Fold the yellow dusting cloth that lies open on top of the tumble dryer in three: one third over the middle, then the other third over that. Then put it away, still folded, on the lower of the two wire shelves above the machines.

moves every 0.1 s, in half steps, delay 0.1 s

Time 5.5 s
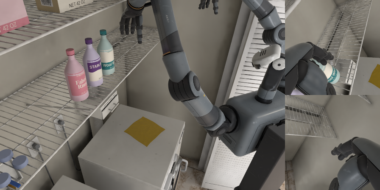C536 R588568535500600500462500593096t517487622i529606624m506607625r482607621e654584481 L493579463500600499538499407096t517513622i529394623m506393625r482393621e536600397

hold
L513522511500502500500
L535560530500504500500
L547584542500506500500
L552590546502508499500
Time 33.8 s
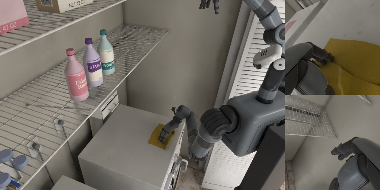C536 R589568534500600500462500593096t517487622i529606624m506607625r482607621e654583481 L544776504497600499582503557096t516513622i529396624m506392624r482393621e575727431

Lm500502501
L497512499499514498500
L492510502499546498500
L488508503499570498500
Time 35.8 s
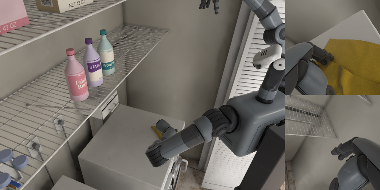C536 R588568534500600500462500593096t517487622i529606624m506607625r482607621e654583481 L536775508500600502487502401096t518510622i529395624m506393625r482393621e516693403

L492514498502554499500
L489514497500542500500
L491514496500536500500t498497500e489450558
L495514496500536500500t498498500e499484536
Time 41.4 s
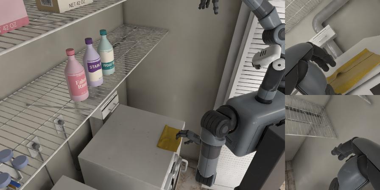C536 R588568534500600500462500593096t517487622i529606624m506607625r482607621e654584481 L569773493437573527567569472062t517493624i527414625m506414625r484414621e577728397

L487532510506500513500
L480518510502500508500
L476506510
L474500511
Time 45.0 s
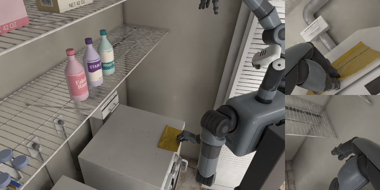C536 R588568535500600500462500593096t517487622i529606624m506607625r482607621e654584481 L565776495448583522576556468000t516463625i524449625m506449626r487453621e577728397

L494496501487504471500
L492496502485504467500e488496488
L493496504485504467500
L495496503486504469500
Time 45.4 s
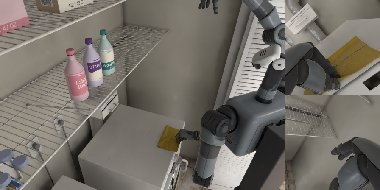C536 R588568535500600500462500593096t517487622i529606624m506607625r482607621e654584481 L565776496468594514585535461000t516463625i524449625m506450626r487453621e574727395

L494498501486504469500
L492498502486504469500
L490498504484506470500
L489496505484510470500
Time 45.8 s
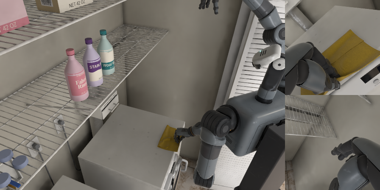C536 R588568535500600500462500593096t517487622i529606624m506607625r482607621e654583481 L564775496491600504589510455000t516462625i524449625m506450626r487453621e574727394

L487494506482512471500
L488494507483512473500
L488496507483512473500
L487496506483514473500
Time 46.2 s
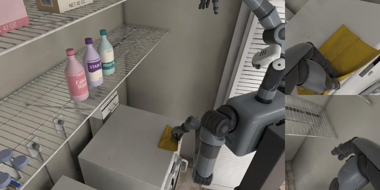C536 R588568535500600500462500593096t517487622i529606624m506607625r482607621e654583481 L563774497513599491584485448000t516462625i524449625m506450626r487453621e573727397

L482494509483512473500e470502535
L475492513481508472500e453500545
L469490514479504473500e452498553
L467490515478504471500
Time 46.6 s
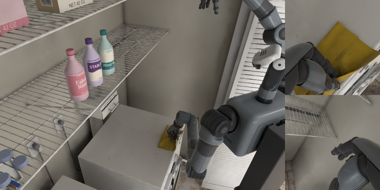C536 R588568535500600500462500593096t517487622i529606624m506607625r482607621e654584481 L559773498532592477575461446000t516462625i524449625m506450626r487453621e567728405

L467492515482502474500
L469492514487500480500
L469494514492496486500
L468496513492494491500
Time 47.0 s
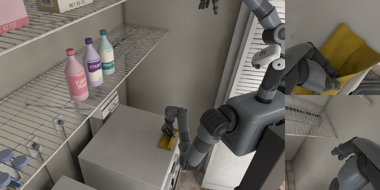C536 R588568535500600500462500593096t517487622i529606624m506607625r482607621e654584481 L552771501547582466566442452000t516462625i524449625m506450626r487453621e562727416

L466500514493494493500
L466500514495494491500
L468500513496492493500
L470500512498490497500
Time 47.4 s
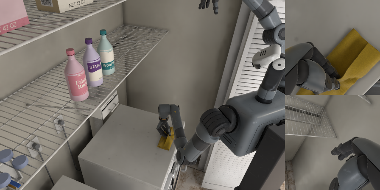C536 R588568535500600500462500593096t517487622i529606624m506607625r482607621e654584481 L545770504554577465564436458000t516462625i524449625m506450626r487453621e559726423

L470502512498490497500
L471502511498492497500
L471502511498492497500
L471504511498490497500
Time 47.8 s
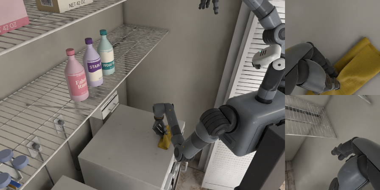C536 R588568535500600500462500593096t517487622i529606624m506607625r482607621e654584481 L539770507558574467564433463000t516462625i524449625m506450626r487453621e556724427

L477502509
L489500505
L498500501
hold
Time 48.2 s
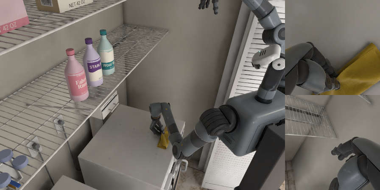C536 R588568535500600500462500593096t517487622i529606624m506607625r482607621e654584481 L535771508561573469565432466000t516462625i524449625m506450626r487453621e554723430

hold
hold
L510500494497500502500
L519500486496500505500
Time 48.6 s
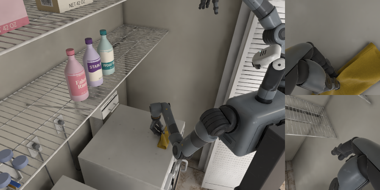C536 R588568535500600500462500593096t517487622i529606624m506607625r482607621e654584481 L536771508560573469565432466000t516462625i524449625m506450626r487453621e554723430

L525500483497500507500
L525500483496500505500
L525498483496502505500
L525500483496502505500
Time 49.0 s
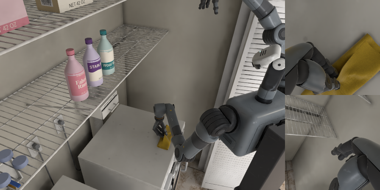C536 R588568535500600500462500593096t517487622i529606624m506607625r482607621e654584481 L541771504557575467568434468000t516462625i524449625m506450626r487453621e557725427

L523500484496502505500
L523500484496502505500
L514500492
L505500497
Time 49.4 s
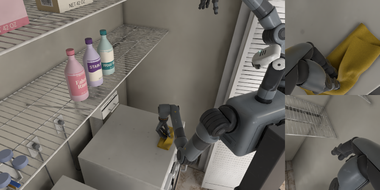C536 R588568535500600500462500593096t517487622i529606624m506607625r482607621e654584481 L545771501554576464570436469000t516462625i524449625m506450626r487453621e559726424

hold
hold
L490498504503492505500
L481496507506484510500
L479496508507482512500
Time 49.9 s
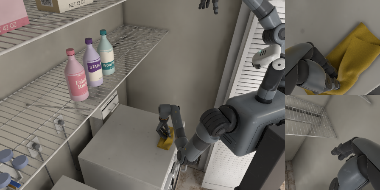C536 R588568535500600500462500593096t517487622i529606624m506607625r482607621e654584481 L545771501553577466572437470000t516462625i524449625m506450626r487453621e560726423

L479498508507484512500
L480500513505490504500
L481500514500498496500
L482502516496504490500
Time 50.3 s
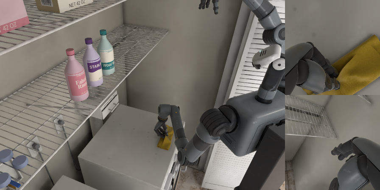C536 R588568535500600500462500593096t517487622i529606624m506607625r482607621e654584481 L540771504551582475579443475000t516462625i524449625m506450626r487453621e560726423

L483506515496506486500
L483506515496508486500
L485504514496508486500
L492500510
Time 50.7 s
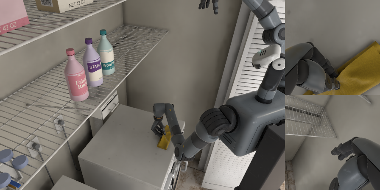C536 R588568535500600500462500593096t517487622i529606624m506607625r482607621e654584481 L537771507558576471572436474000t516462625i524449625m506450626r487453621e556724429

hold
hold
hold
hold
